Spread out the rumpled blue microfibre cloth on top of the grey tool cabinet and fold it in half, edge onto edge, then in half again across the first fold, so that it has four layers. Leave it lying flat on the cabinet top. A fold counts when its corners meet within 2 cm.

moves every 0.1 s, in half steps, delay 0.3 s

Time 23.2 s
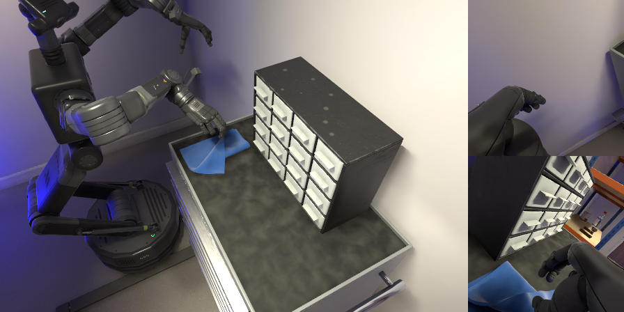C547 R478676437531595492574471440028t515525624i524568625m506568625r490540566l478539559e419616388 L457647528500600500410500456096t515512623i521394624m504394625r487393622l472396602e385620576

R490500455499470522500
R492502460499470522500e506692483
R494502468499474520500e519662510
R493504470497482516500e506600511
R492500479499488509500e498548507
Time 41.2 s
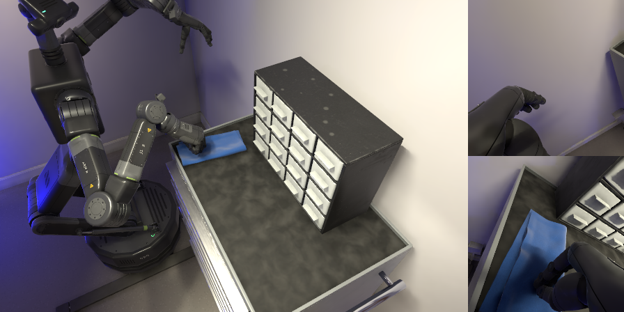C547 R458692434500600501599500512000t515542624i524548625m507549625r490543556l478542551e403683370 L456647528500600500410500456096t515512623i521394624m504394625r487393622l472396602e385620576

R495498508
R495498508
R495498510
R495498510
R495498508
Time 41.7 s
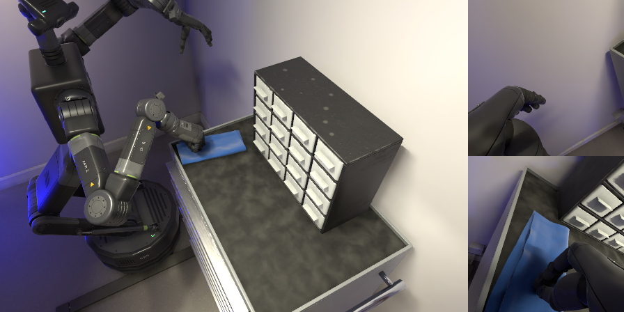C547 R458692436500600500599500512000t515542624i524548625m507549625r490543556l478542551e404681370 L456647528500600500410500456096t515512623i521394624m504394625r487393622l472396602e385620576

hold
hold
hold
R504500494500498500500
R510502486
R511502483500494500500
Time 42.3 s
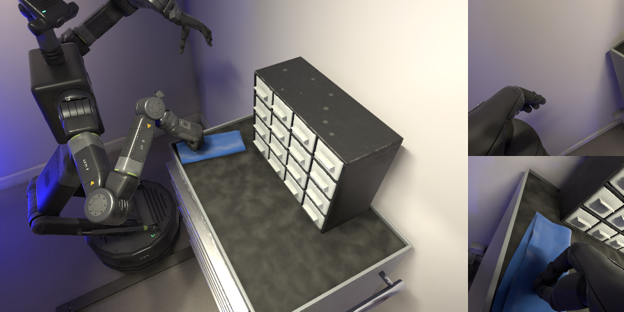C547 R457692438500600500599500512000t515542624i524548625m507549625r490543556l478542551e405679370 L456647528500600500410500456096t515512623i521394624m504394625r487393622l472396602e385620576

R508498486500488500500
R512498485500482500500
R516498481500478500500
R518498480499478498500
R515498482499480498500
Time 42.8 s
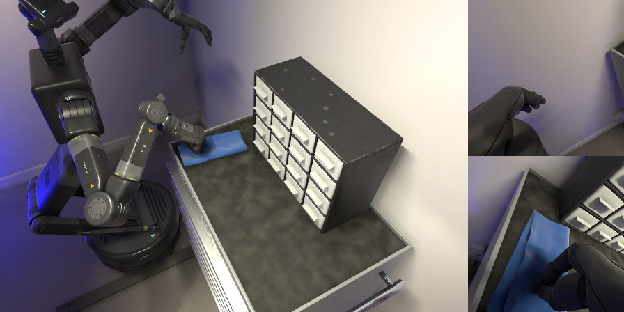C547 R459692435500600501599500517000t515542624i524548625m507549625r490543556l478542551e403683370 L456647528500600500410500456096t515512623i521394624m504394625r487393622l472396602e385621576

R512498487500484500500
R509498490500488500500
R505486496
R500476500500500500500
R496474501500510500500
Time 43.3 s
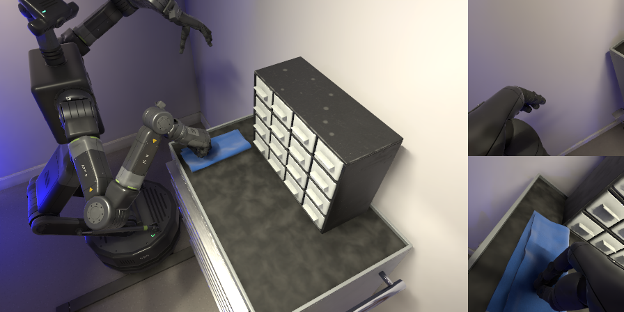C547 R463692430500600501594500534000t515542624i524547625m507549625r490543556l478542551e400688371 L456647528500600500410500456096t515512623i521394624m504394625r487393622l472396602e385621576

R492478503500518500500
R492478503499528498500
R491476503500532500500
R491476503498534501500t501509497i499498499m499497498
R489480504498532501500r500500501l500500501
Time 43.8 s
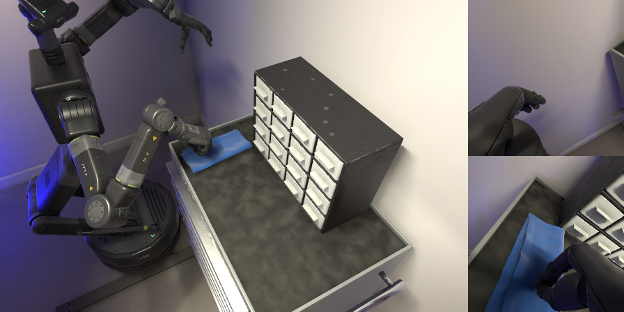C547 R464688429500600501595500530000t515542624i524547625m507549625r490543556l478542551e402685371 L457647528500600500410500456096t515512623i521394624m504394625r487393622l472396602e385621576

R491486503500530500500t501503498i501505501m499502499r500499502
R492492503501530502500t500491500i500508500m500511500r500498506l501498505
R494494502501534502500t500484501i500515501m500517501r500499504l501498507
R494494502501536502500t500484501i500515501m500515501r500499507
R494492502501538502500i500511500l500499503
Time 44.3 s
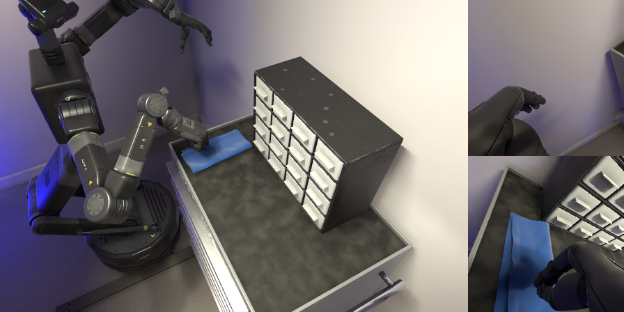C547 R462684430500600500600500503000t515543624i524550625m507551625r490542557l478542552e406676369 L457647528500600500410500456096t515512623i521394624m504394625r487393622l472396602e385620576

R495492504501538502500r500499503
R494494502501538502500
R492496503501538502500
R492496503501540502500
R493496505501540502500
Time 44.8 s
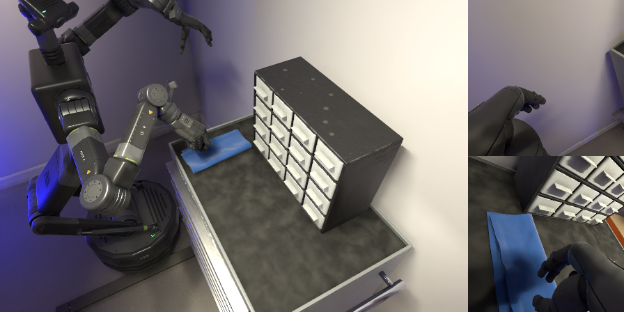C547 R461683430499600502596502472026t515526624i524567626m506568625r490540566l478539559e409661368 L457647528500600500410500456096t515512623i521394624m504394625r487393622l472396602e385620576

R493494505501538502500
R493496505501538502500
R492496503501538502500
R492496503501538502500e510440526
R492494503501538502500e506436528
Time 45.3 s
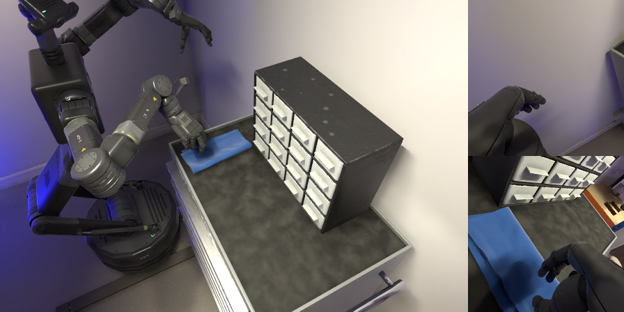C547 R459682431498600503581503441027t515526624i524568626m506568625r490540566l478539559e412640371 L457647528500600500410500456096t515512623i521394624m504394625r487393622l472396602e385620576

R492496503501534502500e502438529
R494496502501528502500e499446526
R494496502501522502500e496454523
R496496501500512500500
hold
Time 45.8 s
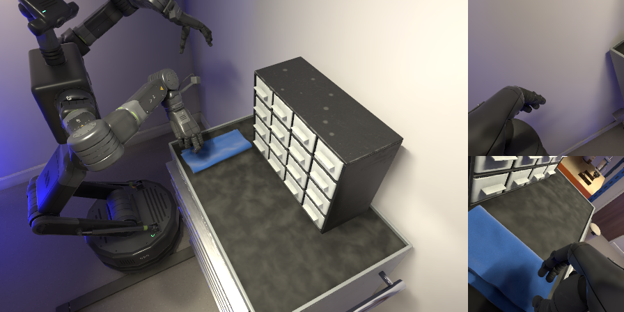C547 R458682431497600504557505418027t515526624i524568626m506568625r490540566l478539559e414624378 L457647528500600500410500456096t515512623i521394624m504394625r487393622l472396602e385620576

hold
R491506505495500498500t500497500i500503500m500503500
R482514509489500493500t500496500
R479520512486500490500t500497500
R480520510486500492500
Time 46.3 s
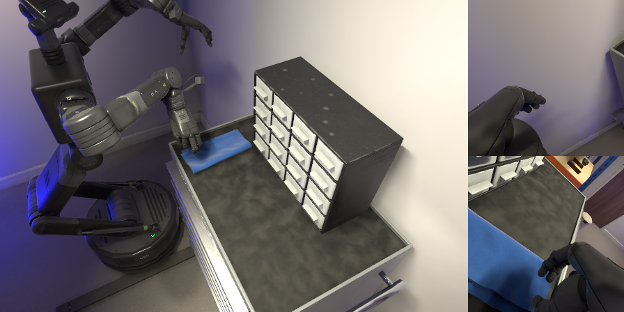C547 R458682431497600505549505413027t515526624i524568626m506568625r490540566l478539559e413618381 L457647528500600500410500456096t515512623i521394624m504394625r487393622l472396602e385621576

R485526506
R492530503497500499500
R498530501
R498522501
R496510501
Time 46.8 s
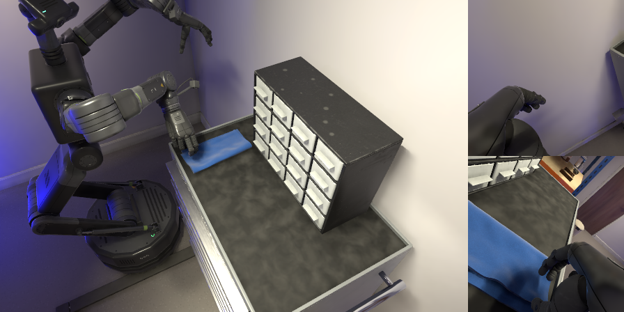C547 R454687433503600495549494413033t515523624i524571626m506571626r490540566l478539559e417614388 L456647528500600500410500456096t515512623i521394624m504394625r487393622l472396602e385621576

Rt500503500i499496500m500497500
R498498501t500505500i499494500m500495500
R501498497i500494500m500494500
R500498496t500504500i500494500m500494500
R500498496t500503500i500494500m500494500
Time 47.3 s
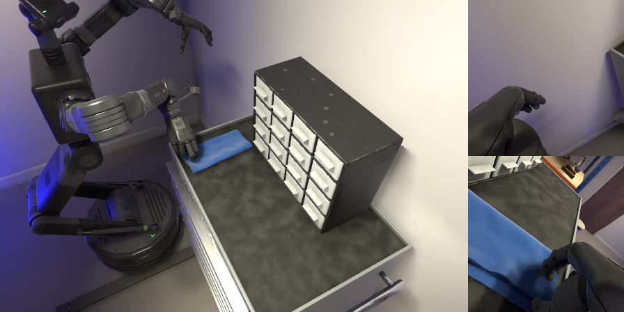C547 R454692433503600495549494413030t515524624i524569626m506570626r490540566l478539559e419615389 L457647528500600500410500456096t515512623i521394624m504394625r487393622l472396602e385621576

R500498496t500503501i500494500m500494500
R500496496t500504500i500494499m500494499
R500496496t500505500i500493500m500494500
R500498496t500506500i500494500m500495500
R500498496t500505500i500494500m500495500
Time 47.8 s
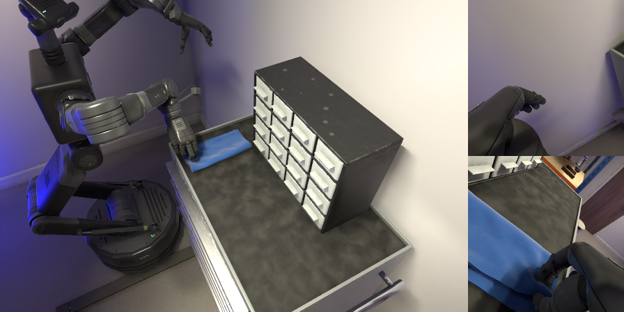C547 R455692431503600495549495413017t515529624i524561626m506561626r490540566l478539559e418615388 L457647528500600500410500456096t515512623i521394624m504394625r487393622l472396602e385621576

R501498497t500506500i500493499m500494500
R501498497t499506500i500493499m500494500
R500498496t500508499m500494499
R500498496t500510497i498495498
R500498496t501518494i497493497m499492496r500501498l501501498
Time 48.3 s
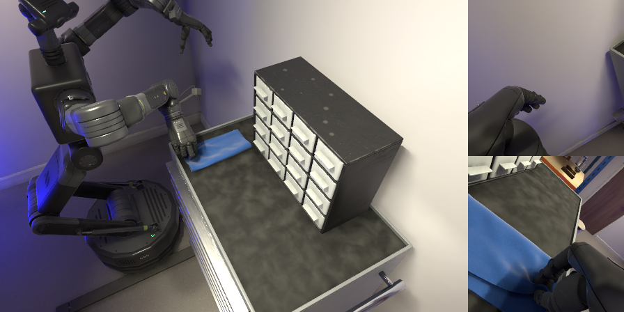C547 R456692430503600495549495413003t515534625i524552626m506553626r490540566l478539559e418616386 L457647528500600500410500456096t515512623i521394624m504394625r487393622l472396602e385621576

Rt502524492i496490496m498489495r500500497
R500496500t502526491i497490496m498489494l501500497
R503484497r500500497l500500498
R505470492r500500497l500500498
R505468490r500500497l500500498e481492490
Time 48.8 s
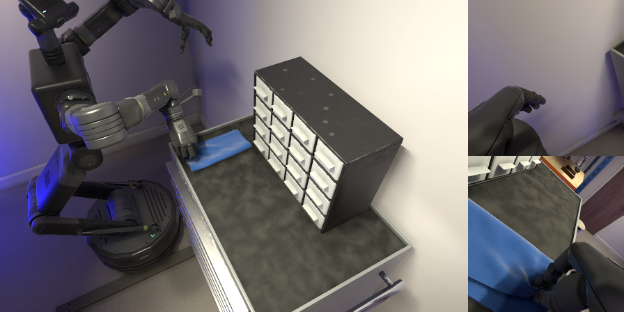C547 R456692429503600495549495413000t515534626i524548625m506550626r490541564l479540558e417617385 L457647528500600500410500456096t515512623i521394624m504394625r487393622l472396602e385621576

R504472492r500500497l501501498e484486497
R501482497l500501498
Rr499501498l500501498
Rr499501498l500500498
Rl500501498
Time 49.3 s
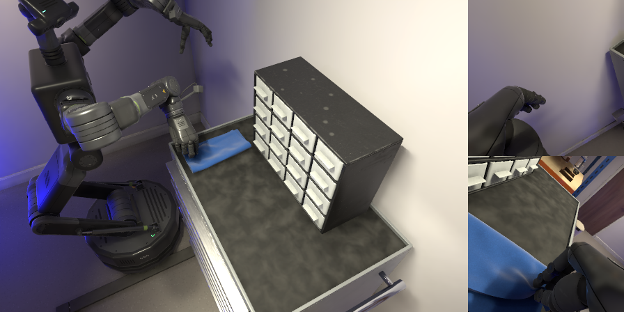C547 R458687427503600495549495413000t515535626i525547625m504549626r491540560l479540554e414616384 L457647528500600500410500456096t515512623i521394624m504394625r487393622l472396602e385620576

Rr500501499
R506490498
R519476493r500502499
R527466492
R526466495
R521468499
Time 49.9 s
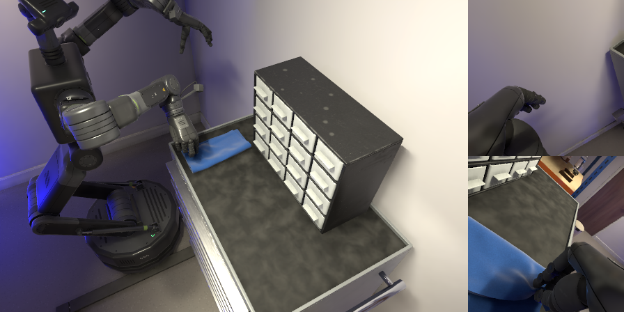C547 R458686427503600495549495413000t515535626i525547625m504549626r490542557l478542551e413615384 L457647528500600500410500456096t515512623i521394624m504394625r487393622l472396602e385620576

R517470500499500498500
R511476502
hold
hold
hold
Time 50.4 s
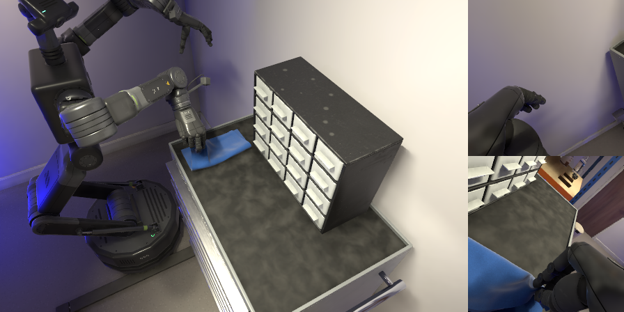C547 R465678425503600495549495413000t515535626i525547625m504549626r490543556l478542551e412613384 L457647528500600500410500456096t515512623i521394624m504394625r487393622l472396602e385620576

hold
R480502514
R464508528
R457516533497500499500
R462520529492500496500
R469526524490500495500
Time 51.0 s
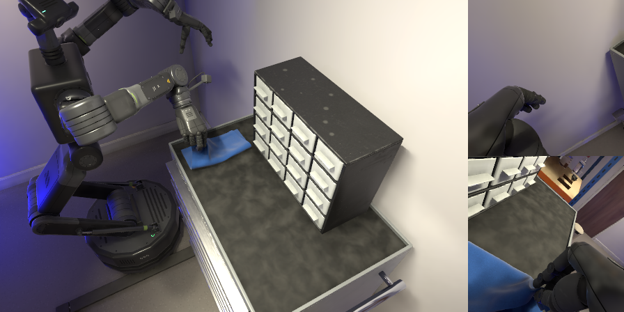C547 R465677426503600495549494413000t515535626i525547625m504549626r490543556l478542551e412612385 L457647528500600500410500456096t515512623i521394624m504394625r487393622l472396602e385620576

R472530521490500495500
R480534516492500495500
R487534511492500496500
R499526509495500498500
R505516509
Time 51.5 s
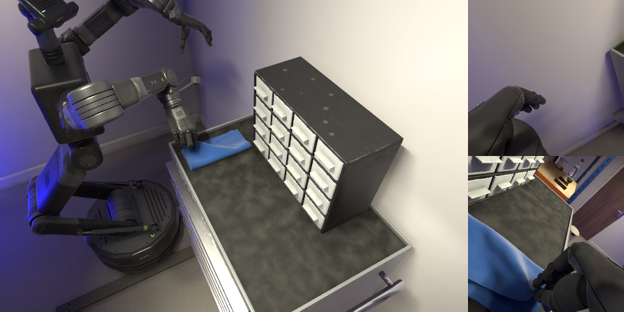C547 R456683433506599489548487413000t515535626i525547625m504549626r490543556l478542551e417607393 L457647528500600500410500456096t515512623i521394624m504394625r487393622l472396602e385620576

R507506506
hold
hold
hold
hold
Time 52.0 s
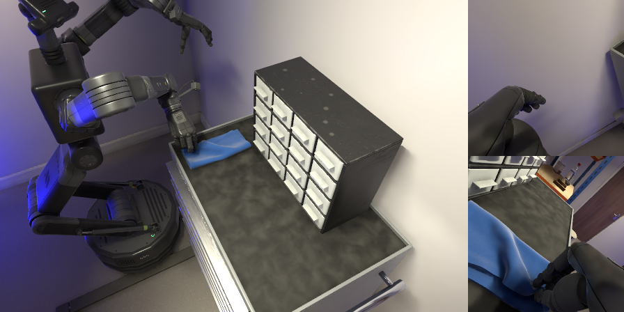C547 R456690435508599485548483414000t514535626i525547625m504549626r490543556l478542551e422607399 L457647528500600500410500456096t515512623i521394624m504394625r487393622l472396602e385620576

R491498499
R489498498t502524491i495492496m502491495
R488496502t502516494i498498499m502498497r500499502l500499501
R492496507t501501498i499509501m501510499r500499504l501499503
R493496509t500491499i500516500m500517500r500497507l501498507
R493498509t499488499i499517499m500517500r500498507l500499504
